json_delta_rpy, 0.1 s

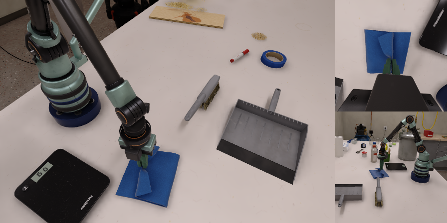R 363 -85 960, 2 0 -100, -97 -25 -1, 3. Camera 539 -268 1494, -30 56 -77, 87 49 1

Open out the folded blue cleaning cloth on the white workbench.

{"arm": {"position": {"x": -3.3, "y": -1.1, "z": -7.1}, "grip": 0.02}}
